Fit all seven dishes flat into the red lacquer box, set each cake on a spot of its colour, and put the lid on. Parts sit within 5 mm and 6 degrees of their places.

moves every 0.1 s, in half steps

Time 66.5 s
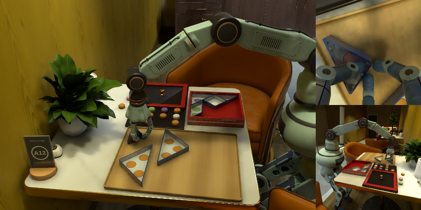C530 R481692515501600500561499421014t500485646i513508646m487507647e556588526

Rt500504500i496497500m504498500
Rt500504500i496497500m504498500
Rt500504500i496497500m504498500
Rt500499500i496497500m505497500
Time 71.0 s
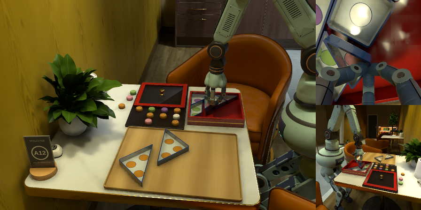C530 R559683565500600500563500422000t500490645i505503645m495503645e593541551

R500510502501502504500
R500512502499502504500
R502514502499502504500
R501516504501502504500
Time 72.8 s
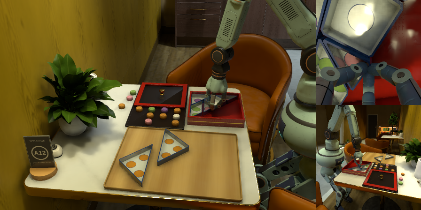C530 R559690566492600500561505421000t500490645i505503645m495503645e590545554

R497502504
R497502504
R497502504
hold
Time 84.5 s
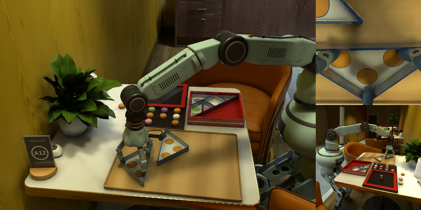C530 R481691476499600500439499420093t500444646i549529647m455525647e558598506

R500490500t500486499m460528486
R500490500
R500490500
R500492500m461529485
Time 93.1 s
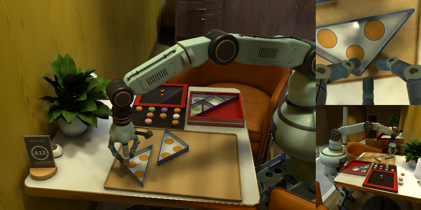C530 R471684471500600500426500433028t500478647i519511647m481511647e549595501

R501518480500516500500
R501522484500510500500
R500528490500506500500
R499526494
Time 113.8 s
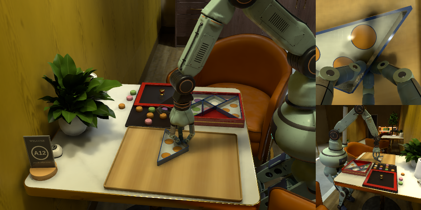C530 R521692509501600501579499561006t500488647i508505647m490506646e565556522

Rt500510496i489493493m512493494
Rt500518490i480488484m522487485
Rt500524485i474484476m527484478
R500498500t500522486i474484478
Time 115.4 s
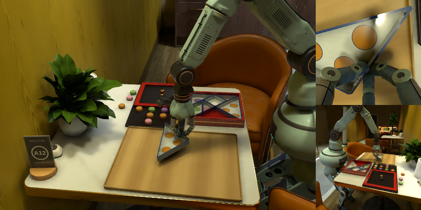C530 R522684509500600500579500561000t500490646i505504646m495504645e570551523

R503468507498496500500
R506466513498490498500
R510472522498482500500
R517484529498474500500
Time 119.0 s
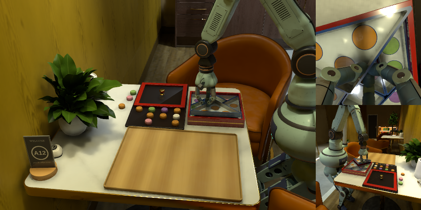C530 R550682562504600493437508577000t500490646i505504646m495504645e584542550

R502500500
R502502500498500498500
R504502501
R504502503
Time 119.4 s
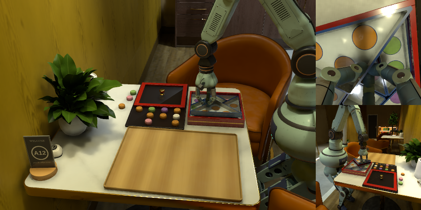C530 R551683562505600493437509577000t500490646i505504646m495504645e583543550

R502504500
R502508500
R500508500
R500508500
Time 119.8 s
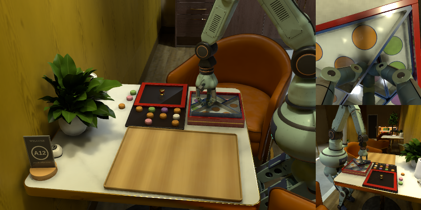C530 R551684562505600493437509577000t500490646i505504645m495504645e582543551

R500506500500500498500
R500504500
hold
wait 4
R498500500
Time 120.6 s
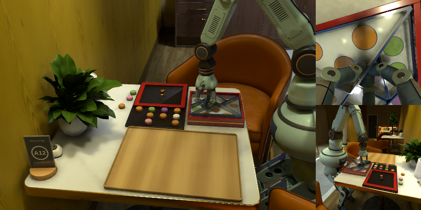C530 R551685562506600493437509577000t500490646i505504645m495504645e581544551

R498502498
R500504498
R500506500
R500506500
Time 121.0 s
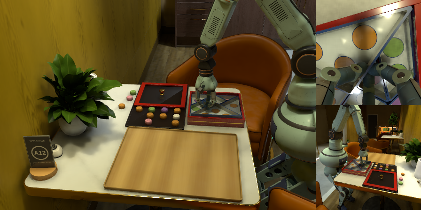C530 R551686562506600493437509577000t500490646i505504645m495504645e580545551

R500504500
R502504500
hold
hold
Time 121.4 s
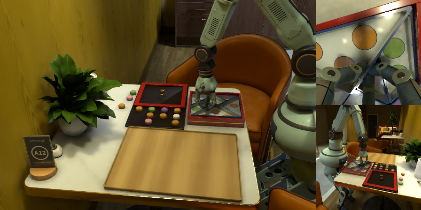C530 R551687562506600493437509577000t500490646i505504645m495504645e580546551

hold
R500500500t500512494i486492490m513492491
Rt500501500i499500500m501500500
Rt500498500i502501500m498501500
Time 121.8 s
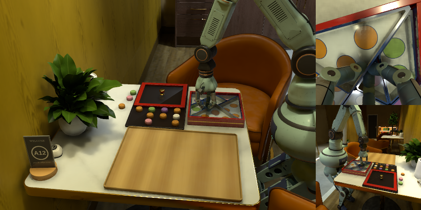C530 R551687562506600493437509577002t500488647i506505646m494504645e580546552

Rt500497499i503502500m497502500
Rt500495499i507503500m495503500
Rt500495500m494503501
Rt500497500i505502500
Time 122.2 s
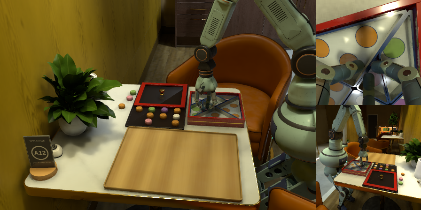C530 R551687562506600493437509577014t500483646i512507646m488508646e580546552

Rm497501501
Ri502501500
Rm499500501
hold
Ri501500501m499500500
hold
R500494500t500490501i511506501m488506500
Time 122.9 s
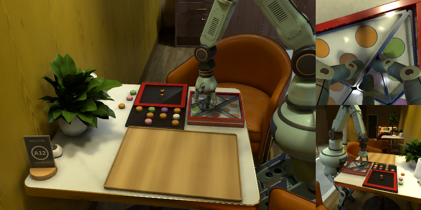C530 R551687562506600493437509577018t500482646i514508646m485508647e580546552

R500480500500498502500i513507500m490506500
R492470501502494502500t500492500i509505500
R477468502502488502500i503502500
R460478505500480502500
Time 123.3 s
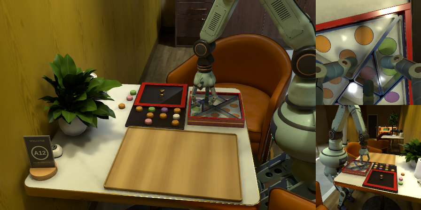C530 R547681563505600494432508573040t500473647i525514647m476514647e583543550

R442490508500472502500i499500500
R434498509499468504500
R429500510499466504500
R431500512501466504500
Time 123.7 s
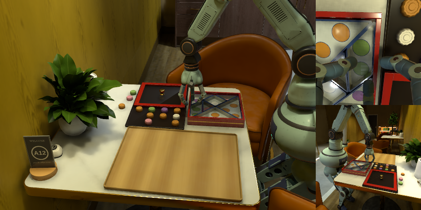C530 R533680565504600495416506554039t500472646i524514647m476514647e578546550

R431502510501466504500
R432502508499466504500
R432500506499466504500
R432500506501466504500
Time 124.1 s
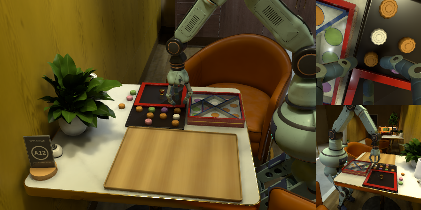C530 R518680566503600495405504530039t500472646i524514647m476514647e572552551

R432500508502466502500
R434502507502466502500
R432500508501464504500
R434500509499466504500
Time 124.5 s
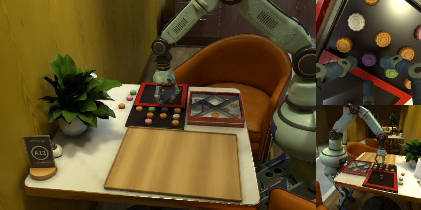C530 R503680568502600497400502504039t500472646i524514647m476514647e565560551

R434500509499466504500
R434500509501466504500
R434500509502468502500
R431500510502466502500
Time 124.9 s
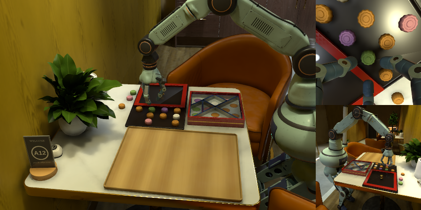C530 R490680570502600497402501482039t500472646i524514647m476514647e558569552

R433500511501466504500
R441510510501470504500
R454524506502478502500
R471534503502486502500
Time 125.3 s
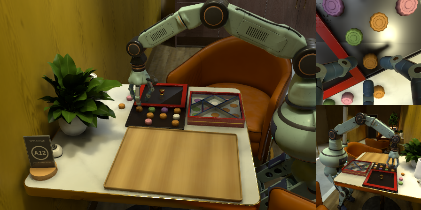C530 R478683571501600498408500461039t500472646i524514647m476514647e552581552

R486536502
R496526501502500502500
hold
R502502500
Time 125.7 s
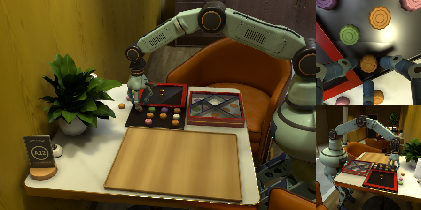C530 R476688572500600499409500459039t500472646i524514647m476514647e551585553

hold
R500500500
R500504500
R498514500
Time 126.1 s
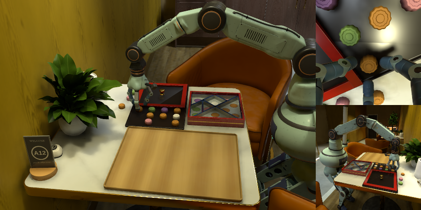C530 R476688572500600499409499459039t500472646i524514647m476514647e551585553

R498520502
R498522502
R498518502
hold
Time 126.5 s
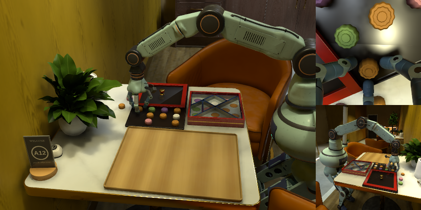C530 R475693572500600499409499459039t500472646i524514647m476514647e550589553

hold
hold
Rt500505500i496497500m504497500
hold
Rt500505500i496497500m504498500
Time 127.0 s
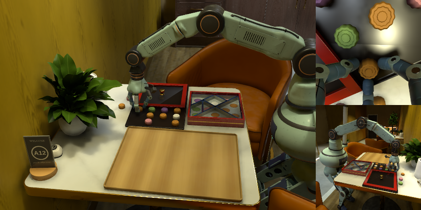C530 R475693572500600499409499459031t500477646i521512647m479512647e550589553

Rt500505500i496497500m505498500
Rt500505500i496498500m505498500
Rt500502500i498499500m504497500
Rt500502499i496498498m503498498
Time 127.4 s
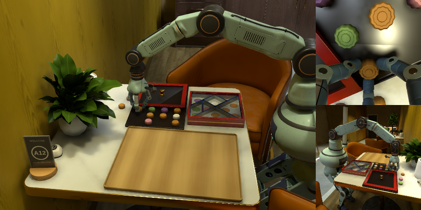C530 R475693572500600499409499459026t500479647i519511647m482511647e550589553

Rt500505497i492495496m507496496
Ri493496497m506497497
Rt500504498i495497498m504497498
hold
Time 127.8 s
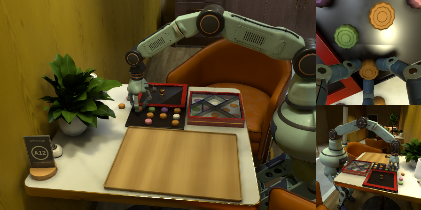C530 R475693572500600499409499459025t500480646i518510647m482510646e550589553

R500494500
R500480500m505497498
R502464498500498500500
R504448499
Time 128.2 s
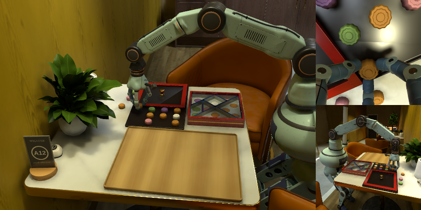C530 R476687572500600499409499458025t500480646i518510647m482510646e550586553

R523450496500492500500i494497498
R554464491500480500500
R577478487500472500500t500505499m506497498
R588490487500470498500i494496497m506497497
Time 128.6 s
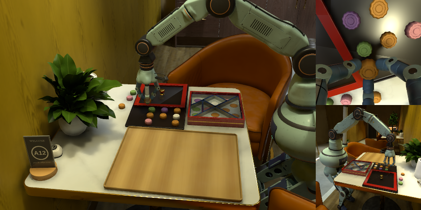C530 R488680570499600500417499444025t500480647i518510647m482510647e557571551

R592500486500468498500t500505498i493496497m507496497
R592504486500468498500
R592502484500468500500m506496497
R590498485500468500500
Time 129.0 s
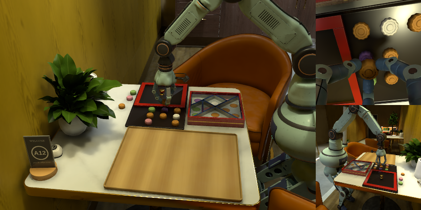C530 R508681567499600500433499426025t500480646i518510647m482510646e566558550

R590498485500468498500
R590498487498468498500
R590500487498468498500
R592500486500468498500
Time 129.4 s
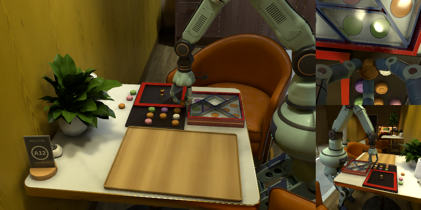C530 R526681564499600499450499413025t500480646i518510647m482510646e576548549

R592498484500468498500
R592496486500468498500
R592496488500468498500
R590498485500468498500
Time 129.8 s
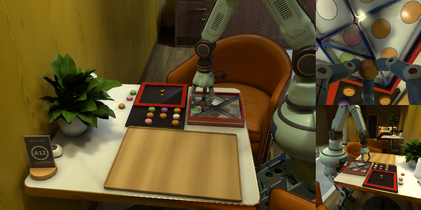C530 R548680561500600500475500403025t500480646i518510647m482510646e585541547

R582506484500472500500
R569516488500476500500
R546522494500484498500
R518526499
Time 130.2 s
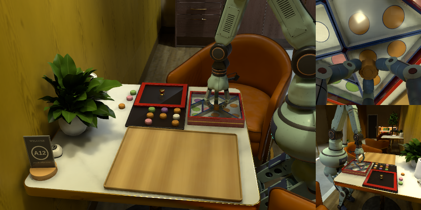C530 R561683558499600500490500400025t500480646i518510647m482510646e588538547

R502524500
hold
hold
hold
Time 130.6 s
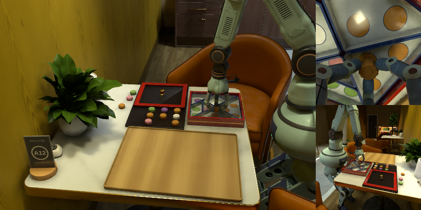C530 R561686558500600500490500400025t500480646i518510647m482510646e586540548

hold
R498512502
R495522503
R496516501
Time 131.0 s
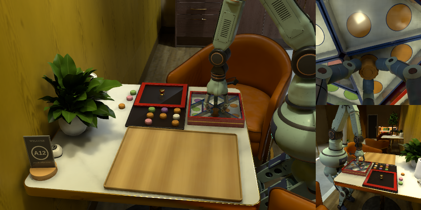C530 R561689559500600500490500400025t500480646i518510647m482510646e583542549

R500506500
hold
hold
Rt500504498i495496497m504498498
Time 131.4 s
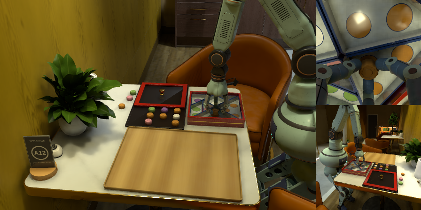C530 R561689559500600500490500400025t500480646i518510647m482510646e582543549

Rt500501499i498499499m501499499
Rt500499500i501501500m499500500
Rt500497500i502502500m498501500
Rt500498500i502501500
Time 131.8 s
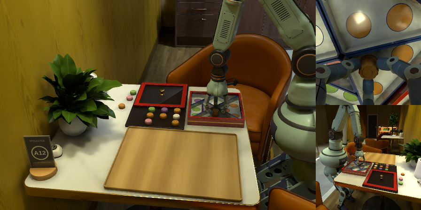C530 R561689559500600500490500400029t500477646i520511647m481511646e583543549

hold
hold
R500490500
R498478500t500499500m499501500
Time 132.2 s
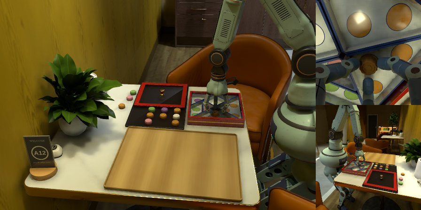C530 R561687559500600500490500400030t500477646i521512647m480511646e583542549

R500468500
R496462501
R483468503
R471478503
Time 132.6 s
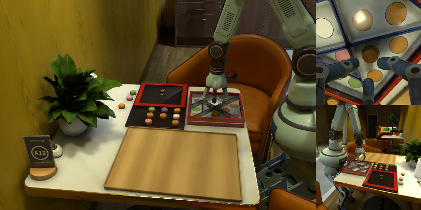C530 R558680559500600500490500400032t500476646i521512647m479512646e589538546

R469486505
R475494504
R487498502
hold
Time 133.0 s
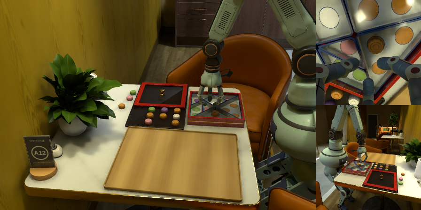C530 R554679560500600500490500400032t500476646i521512647m479512646e589538546

hold
B504499500
B516496500
B529492499
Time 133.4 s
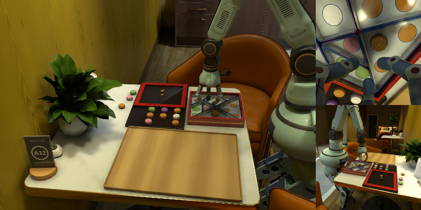C530 R551679562500600500490500400032t500476646i521512647m479512646e586538547

B535490499
B530491500
B516495500
hold
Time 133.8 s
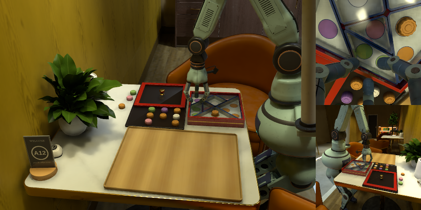C530 R540679568500600500490500400032t500476646i521512647m479512646e576538554

hold
hold
hold
hold
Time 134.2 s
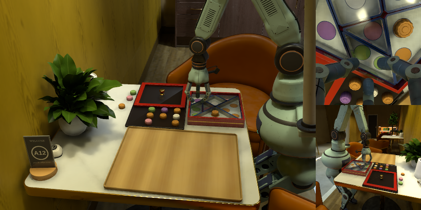C530 R541679568500600500490500400032t500476646i521512647m479512646e576538554

hold
R489500502
R475500504
R459502505
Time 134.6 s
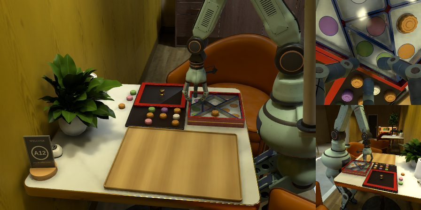C530 R538679568500600500490500400032t500476646i521512647m479512646e575539554

R446502509
R431502510
R421504512
R414504513
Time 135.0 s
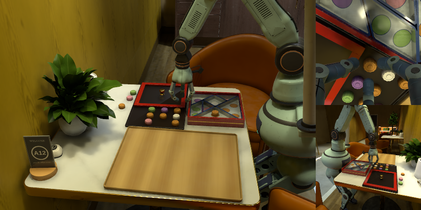C530 R522680571500600500490500400032t500476646i521512647m479512646e568544555

R414502513
R413500511
R413500511
R414500513
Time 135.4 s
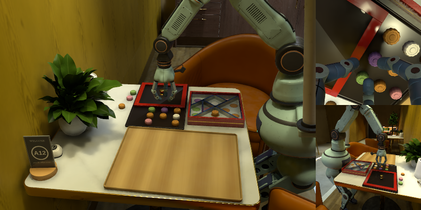C530 R503680573501600500490500400032t500476646i521512647m479512646e559551557

R416500516
R416500516
R419502512
R417502512
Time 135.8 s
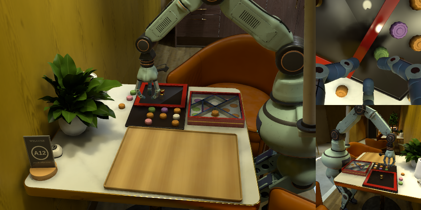C530 R485680576501600500490500400032t500476646i521512647m479512646e551561558

R416502514
R414504513
R414506513
R416504514
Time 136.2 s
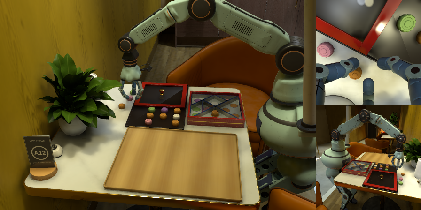C530 R466681579501600500490500400032t500476646i521512647m479512646e542576560

R417506512
R440522508
R467538504
R485538503
